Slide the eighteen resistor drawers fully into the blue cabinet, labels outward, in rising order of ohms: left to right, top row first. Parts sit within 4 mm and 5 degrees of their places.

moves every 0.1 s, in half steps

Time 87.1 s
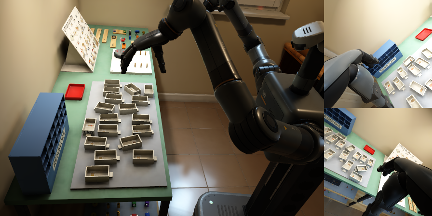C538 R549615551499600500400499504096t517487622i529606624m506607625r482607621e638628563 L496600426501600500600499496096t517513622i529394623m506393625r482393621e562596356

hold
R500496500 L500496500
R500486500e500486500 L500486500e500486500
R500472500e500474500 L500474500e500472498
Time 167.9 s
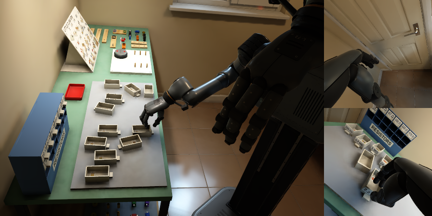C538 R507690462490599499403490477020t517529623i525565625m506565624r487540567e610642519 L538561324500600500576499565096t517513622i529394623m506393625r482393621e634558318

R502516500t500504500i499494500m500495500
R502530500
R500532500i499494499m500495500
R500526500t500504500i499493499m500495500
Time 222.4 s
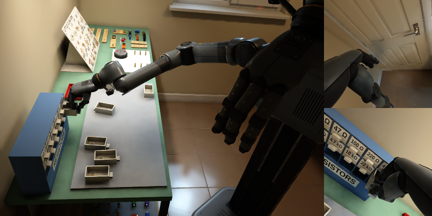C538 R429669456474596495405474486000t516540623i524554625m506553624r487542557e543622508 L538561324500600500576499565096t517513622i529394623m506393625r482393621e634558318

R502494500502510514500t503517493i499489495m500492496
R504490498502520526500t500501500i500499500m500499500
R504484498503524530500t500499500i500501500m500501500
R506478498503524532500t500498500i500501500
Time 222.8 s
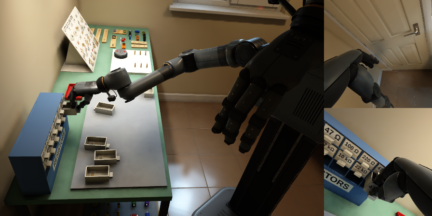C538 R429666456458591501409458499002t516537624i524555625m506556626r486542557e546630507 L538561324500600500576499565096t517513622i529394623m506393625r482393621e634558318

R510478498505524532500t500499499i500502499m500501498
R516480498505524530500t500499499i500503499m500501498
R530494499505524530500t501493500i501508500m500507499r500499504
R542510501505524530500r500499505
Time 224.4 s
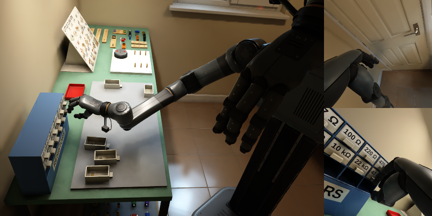C538 R426676456430569521434427519015t517530623i525561624m506563625r487540566e549647489 L539561324500600500576500565096t517513622i529394623m506393625r482393621e634558318

R498500500
hold
R502500500t500498501i500505501m500502500
R524500504498502494500i501506501
R546500511496504488500i501506501
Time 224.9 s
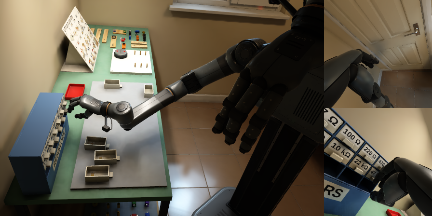C538 R428676456432570521433428520019t517529624i525565625m506564625r487540566e551647490 L538561324500600500576499565096t517513622i529394623m506393625r482393621e634558318

R552500525494506480500i500501500e533506539
R547500543491508470500e529498542
R537504561489508464500e525492540
R525506576487508464500i500499500e519486540
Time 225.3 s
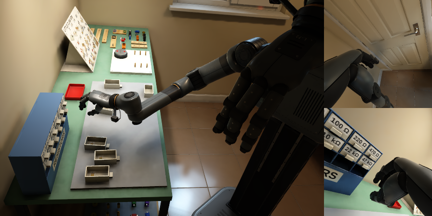C538 R438677465448583519422444528021t517528624i525566625m506565625r487540566e557647499 L538561324500600500576499565096t517513622i529394623m506393625r482393621e634558318

R519508586487508466500e515480542
R520508594487508466500e515474546
R522508602489504470500
R524508606490500472500
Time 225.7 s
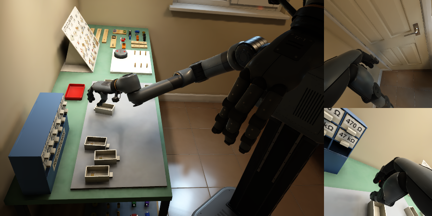C538 R443679485470595513413468536021t517528624i525566625m506565625r487540566e561642509 L538561324500600500576499565096t517513622i529394623m506393625r482393621e634558318

R526510610492496476500
R526510610494490480500
R526512610494484484500e533452553
R528512610496480488500e533448551
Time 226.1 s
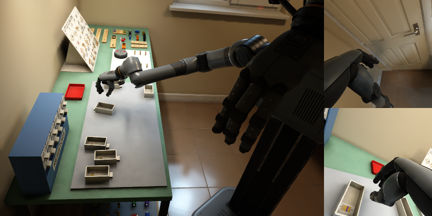C538 R449682509485599506406484531021t517528624i525566625m506565625r487540566e568634520 L538561324500600500576499565096t517513622i529394623m506393625r482393621e634558318

R528512610498474492500e531444547
R528512608498470494500
R528510606500468496500
R526512600500466496500
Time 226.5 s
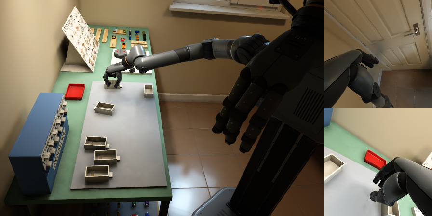C538 R456684533489599503401489510021t517528624i525566625m506565625r487540566e573621530 L538561324500600500576499565096t517513622i529394623m506393625r482393621e634558318

R524516594500466498500
R521516586500466500500
R517518568500474500500
R513520548500484500500
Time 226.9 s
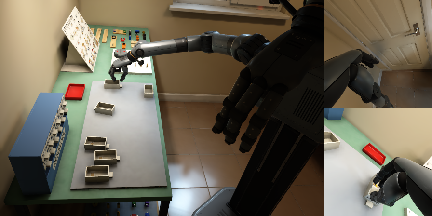C538 R460688551489599501401489488021t517528624i525566625m506565625r487540566e570616530 L538561324500600500576499565096t517513622i529394623m506393625r482393621e634558318

R508516526500492500500
R504506508
hold
hold
